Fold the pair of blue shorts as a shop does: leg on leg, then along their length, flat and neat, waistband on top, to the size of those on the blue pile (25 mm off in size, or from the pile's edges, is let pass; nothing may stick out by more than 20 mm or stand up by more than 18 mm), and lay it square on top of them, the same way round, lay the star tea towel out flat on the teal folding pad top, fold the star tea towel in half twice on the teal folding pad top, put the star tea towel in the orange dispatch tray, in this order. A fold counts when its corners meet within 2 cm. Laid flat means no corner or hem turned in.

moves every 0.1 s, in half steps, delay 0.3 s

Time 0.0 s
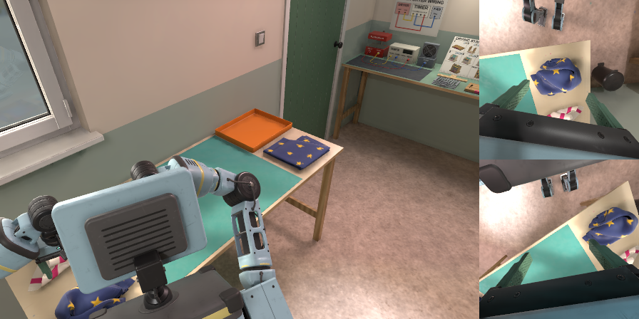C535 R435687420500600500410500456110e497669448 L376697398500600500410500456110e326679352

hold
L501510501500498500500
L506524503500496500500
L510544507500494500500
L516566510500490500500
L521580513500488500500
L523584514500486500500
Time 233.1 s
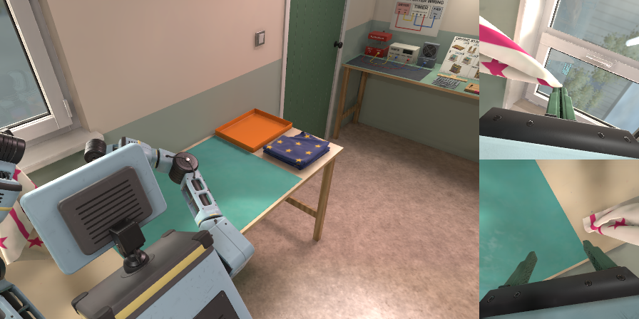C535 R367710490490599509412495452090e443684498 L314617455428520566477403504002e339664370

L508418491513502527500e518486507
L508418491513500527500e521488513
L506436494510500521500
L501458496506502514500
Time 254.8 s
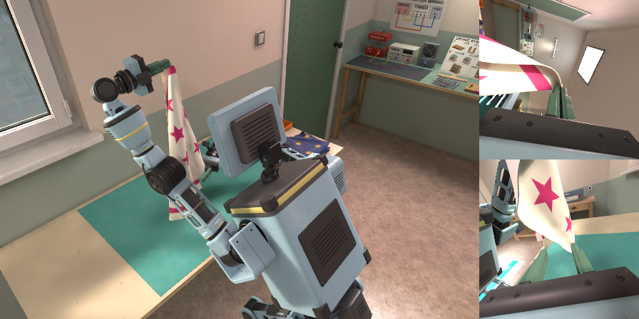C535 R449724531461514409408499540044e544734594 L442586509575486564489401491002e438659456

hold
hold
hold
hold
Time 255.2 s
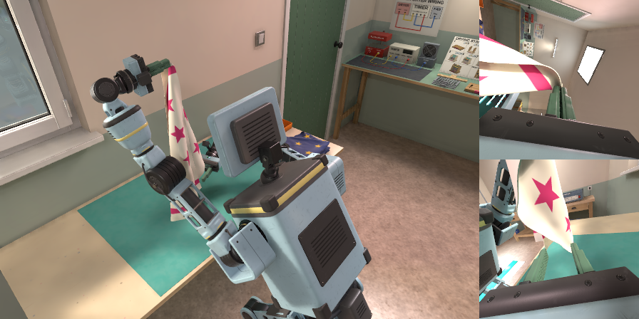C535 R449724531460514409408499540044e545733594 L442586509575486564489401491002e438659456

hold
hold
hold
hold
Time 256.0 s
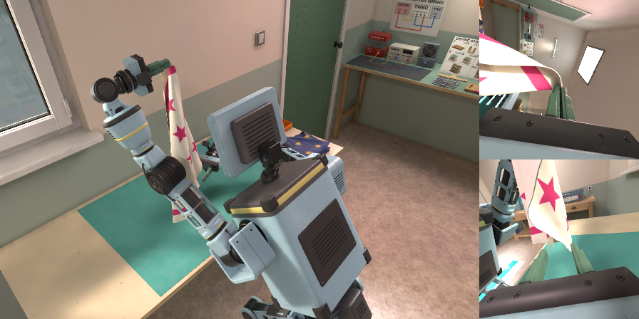C535 R449724531460514409408499540044e545733594 L442586508575486564489401491002e438659456

hold
hold
hold
hold
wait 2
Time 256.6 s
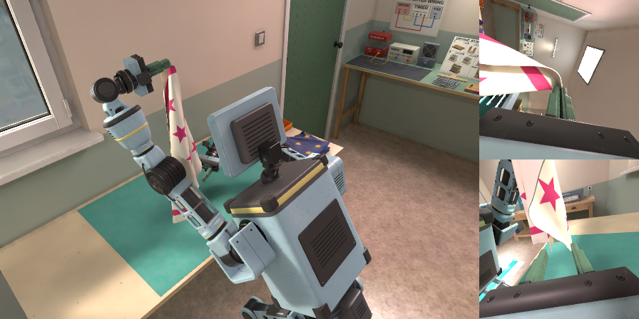C535 R449724531460514409408499540044e545733594 L442586508575486564489401491002e438659456

hold
hold
hold
hold
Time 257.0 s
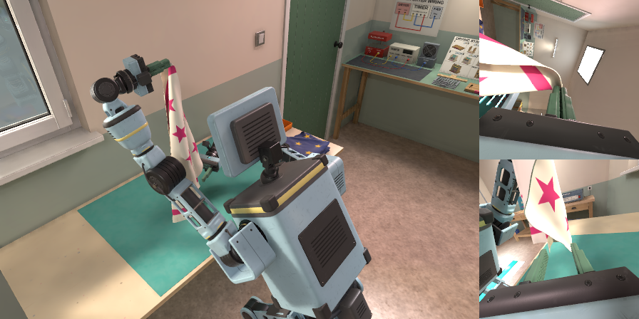C535 R449724531460514409408499540044e545733594 L442586508575486564489401491002e438659456

hold
hold
hold
hold
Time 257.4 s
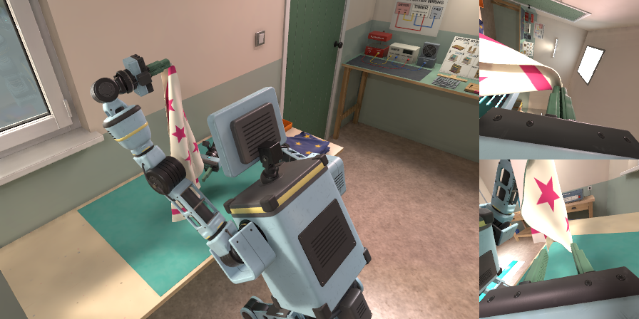C535 R449724531460514409408499540044e545733594 L442586508575486564489401491002e438659456

hold
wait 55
R500500500500500500504
R504500496
R508502491
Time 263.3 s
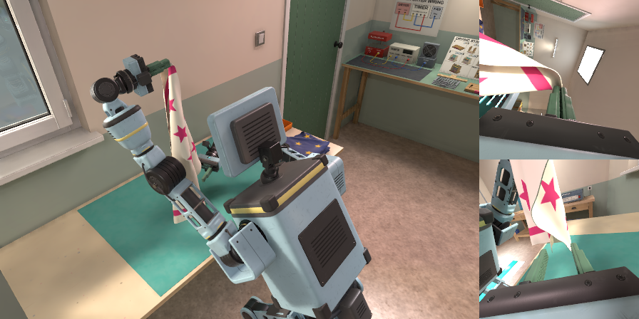C535 R449724531460514409408499540044e545733594 L442586508575486564489401491002e438659456

R514504486499502499500
R517504483497504500500
R521506481
R521506479
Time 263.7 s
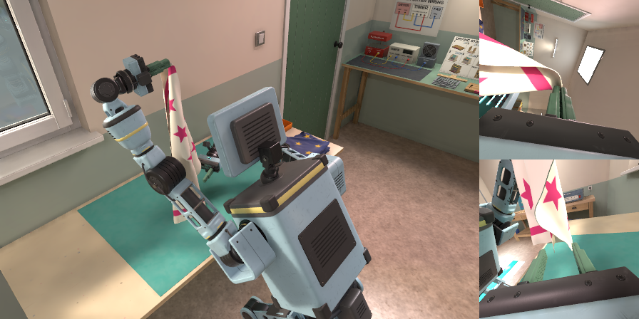C535 R450724530460514409408500540048e545734594 L442586508575486564489401491002e438659456

R514504477499502501500
R504504476
R494504475
R487504473
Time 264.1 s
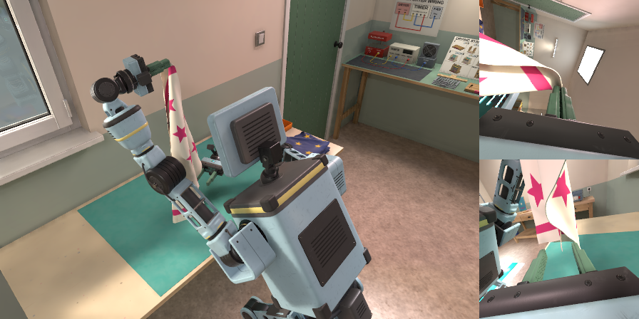C535 R454725526459513410409500542048e549735595 L442586509575486564489401491002e438659456

R484502473
R486502475
R489502480
R493502487
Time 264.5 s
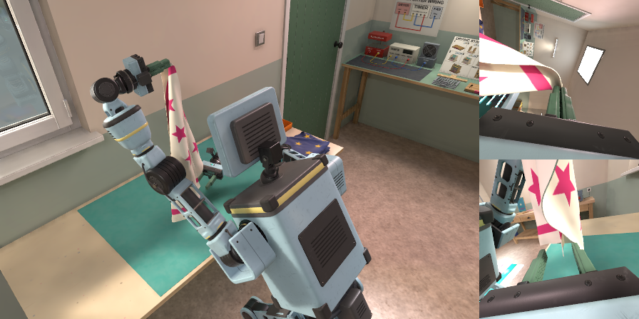C535 R453726520458512410409500542048e547736594 L442586508575486564489401491002e438659456

R497500494
hold
hold
hold
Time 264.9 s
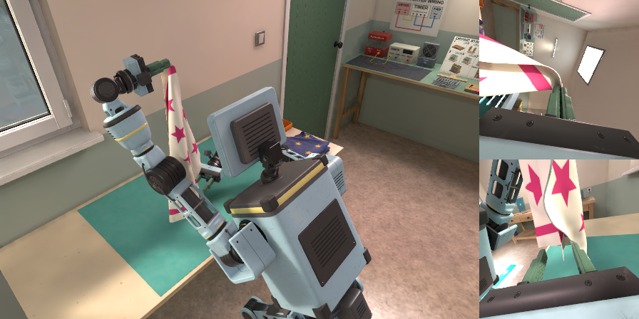C535 R450726516458512410409500542048e544736593 L442586508575486564489401491002e438659456

hold
hold
hold
hold
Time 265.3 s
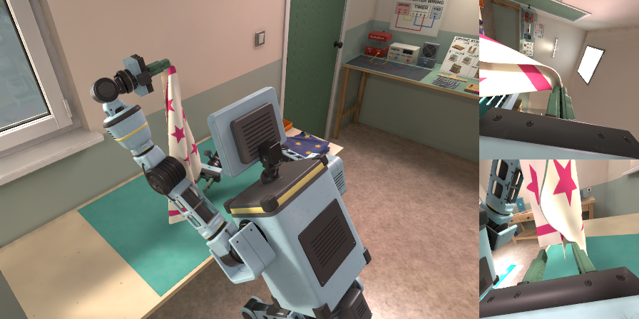C535 R451726516458512410409500542048e544736593 L442586508575486564489401491002e438659456

hold
hold
hold
hold
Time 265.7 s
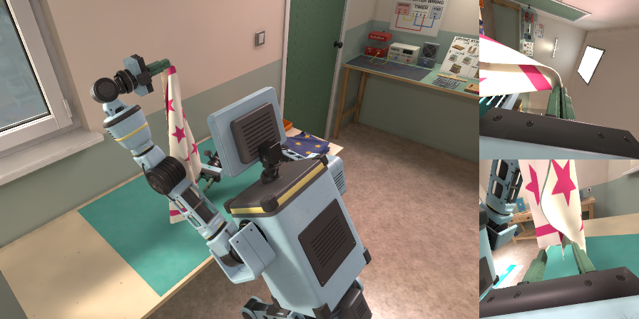C535 R451726516458512410409500542048e544736593 L442586508575486564489401491002e438659456

hold
hold
hold
hold
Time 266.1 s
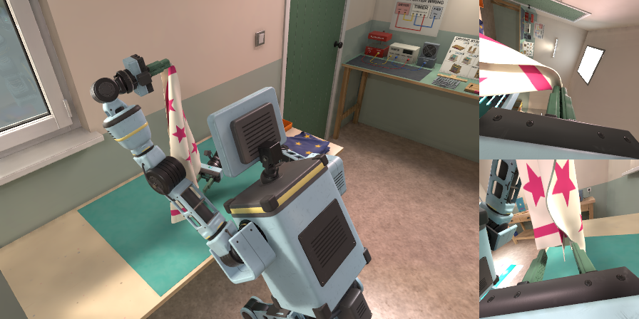C535 R451726516458512410409500542048e544736593 L442586508575486564489401491002e438659456

hold
hold
hold
hold
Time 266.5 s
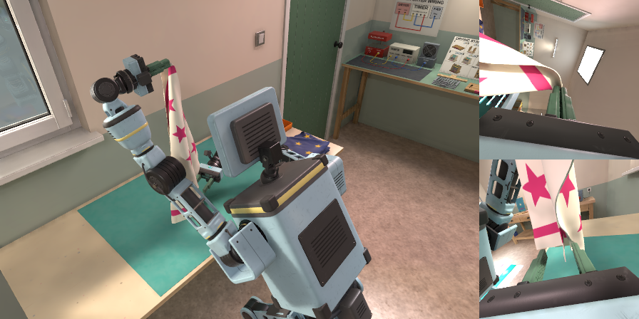C535 R451726516458512410409500542048e544736593 L442586508575486564489401491002e438659456

hold
hold
hold
hold
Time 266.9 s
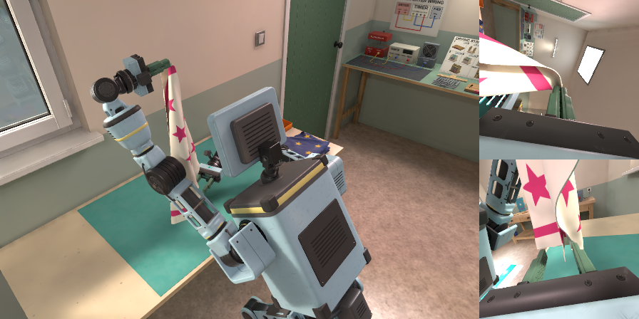C535 R451726516458512410409500542048e544736593 L442586508575486564489401491002e438659456

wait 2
R500500500499500499495
hold
R499500499500500500496
hold
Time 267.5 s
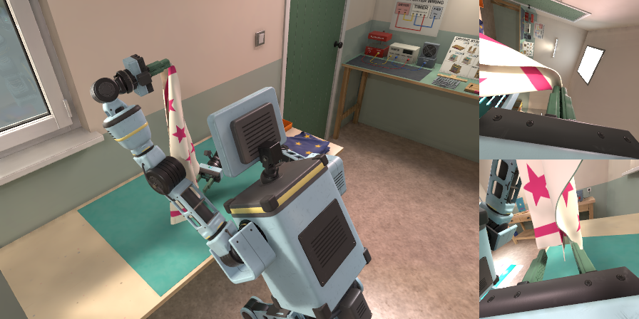C535 R451726516458512410409500542048e544736593 L442586508575486564489401491002e438659456

hold
R500500500500500500495
hold
R500502500500500500495
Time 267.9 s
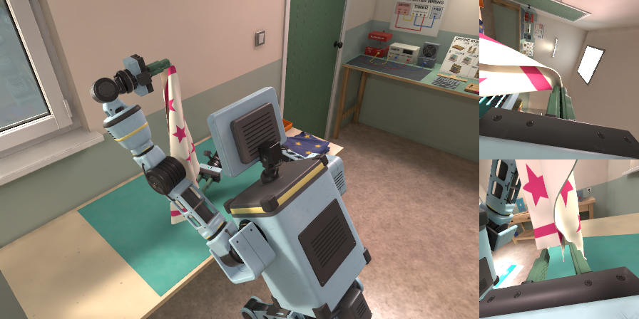C535 R450726516458512410409500542039e544736593 L442586508575486564489401491002e438659456

hold
R499500499500500500494
hold
hold
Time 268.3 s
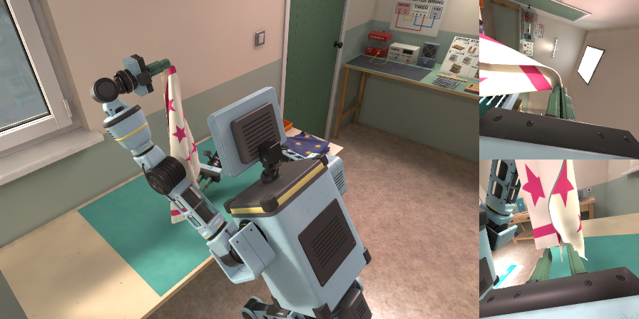C535 R450726516458512410409500542029e544736593 L442586508575486564489401491002e438659456

R500500500500500500495
hold
R500500500500500500495
hold
